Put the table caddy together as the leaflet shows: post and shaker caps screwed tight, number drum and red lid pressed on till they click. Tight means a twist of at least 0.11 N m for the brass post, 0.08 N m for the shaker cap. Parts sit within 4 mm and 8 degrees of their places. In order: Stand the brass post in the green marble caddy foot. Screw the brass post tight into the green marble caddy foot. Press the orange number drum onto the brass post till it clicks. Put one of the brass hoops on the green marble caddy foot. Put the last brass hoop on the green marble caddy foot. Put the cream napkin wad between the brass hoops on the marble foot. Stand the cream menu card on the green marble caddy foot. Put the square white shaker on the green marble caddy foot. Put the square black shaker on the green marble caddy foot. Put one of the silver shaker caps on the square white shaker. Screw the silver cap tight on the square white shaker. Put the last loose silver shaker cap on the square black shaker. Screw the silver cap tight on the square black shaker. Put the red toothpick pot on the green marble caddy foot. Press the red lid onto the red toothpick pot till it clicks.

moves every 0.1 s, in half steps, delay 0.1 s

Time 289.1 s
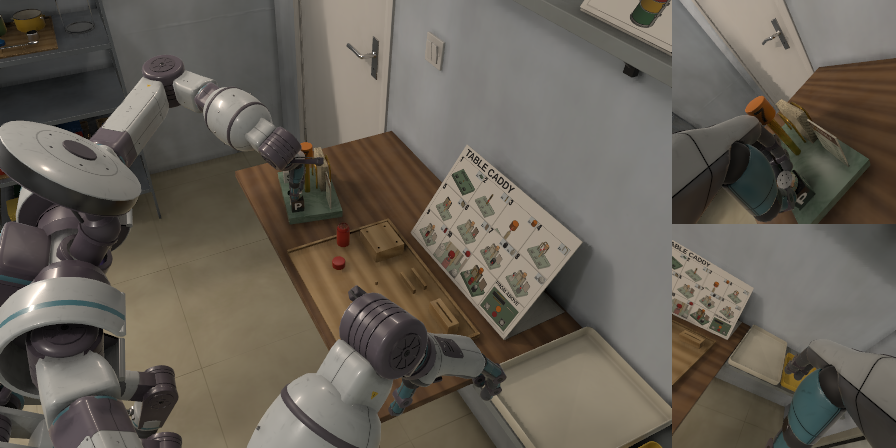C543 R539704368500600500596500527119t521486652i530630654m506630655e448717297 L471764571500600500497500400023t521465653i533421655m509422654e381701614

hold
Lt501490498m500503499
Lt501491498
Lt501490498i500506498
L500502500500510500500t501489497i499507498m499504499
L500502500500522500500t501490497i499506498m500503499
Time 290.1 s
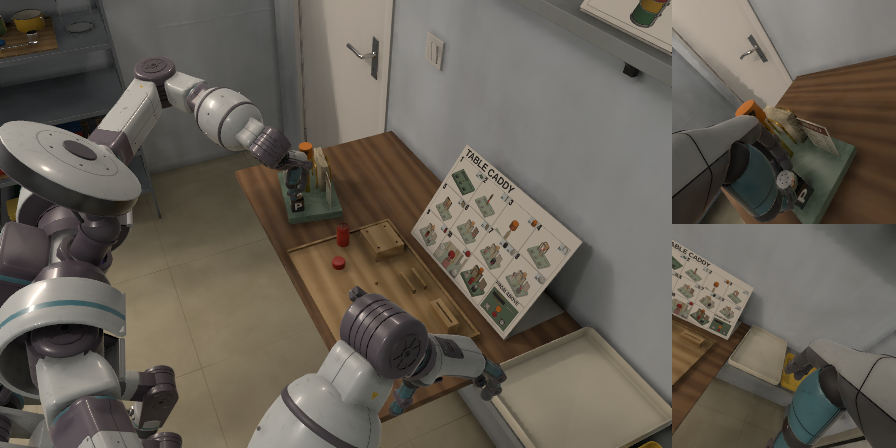C543 R539703368500600500596500527119t521486652i530630654m506630655e448717297 L471765571499600500463500407023t521465653i534421654m509422654e368703617

L500502500497596500500m499505499
L501504501499594499500e393526504
L501504501497590497500
L501504501496586499500
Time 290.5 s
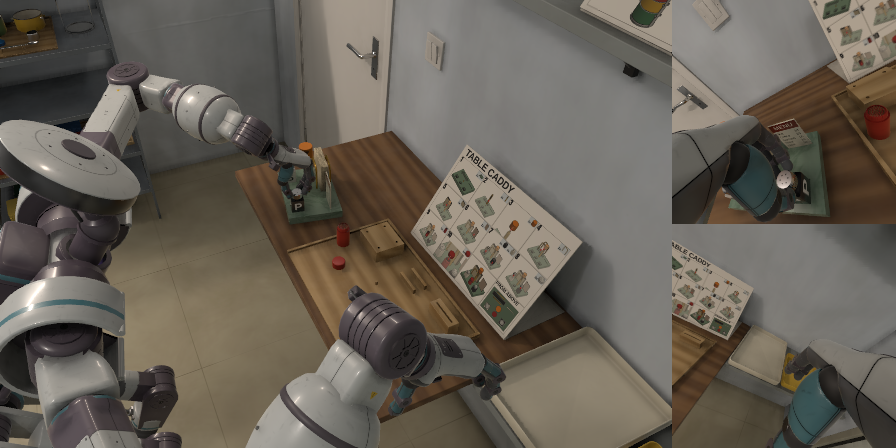C543 R539703368500600500596500527119t521486652i530630654m506630655e447716297 L471765571498600502412499453023t521464653i534421654m508422654e347708618

L500504503496582499500
L501504501496576499500
L501504501496574499500
L501504501496572499500
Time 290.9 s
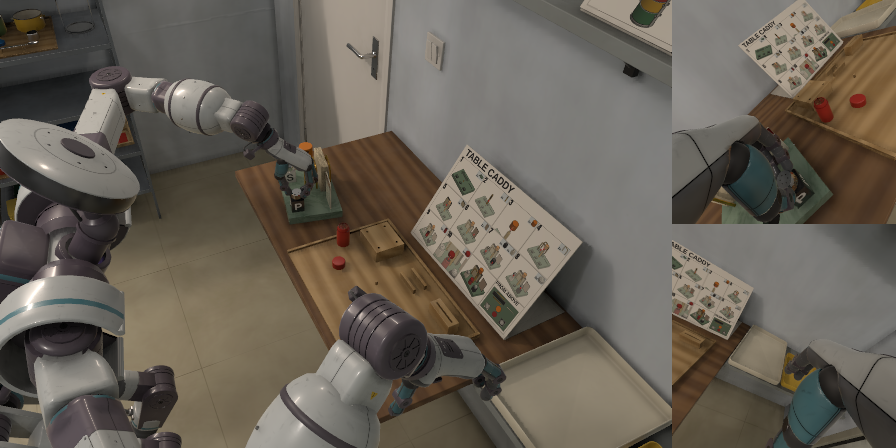C543 R539703368500600500596500527119t521486652i530630654m506630655e447716297 L471765571499600501401499510023t521464653i534421654m508423654e340711618

L501504501496570499500
Re501500499 L501502499497572500500e527492501
L503504500499574501500
L503502500499578501500
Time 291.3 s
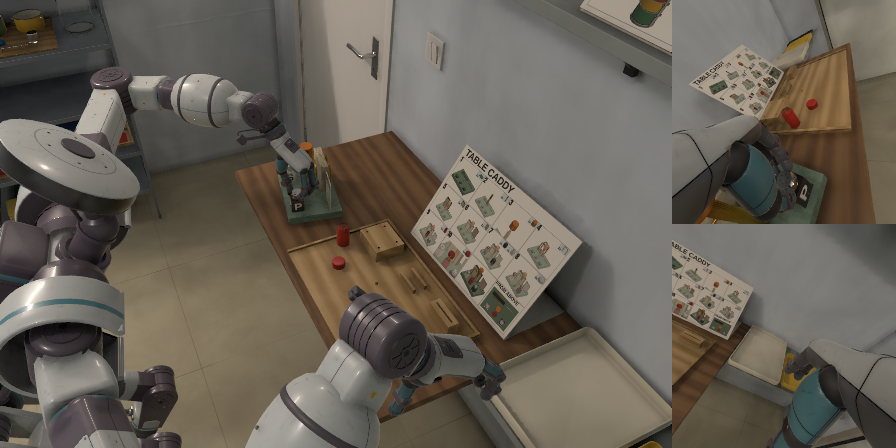C543 R539704368500600500596500527119t521486652i530630654m506630655e447716297 L471765571500600501419500559023t521464653i534421654m508422654e345710618

L501504499499584501500
L501504499499592501500e586484500
L501504499499596504500
L503504500499598504500
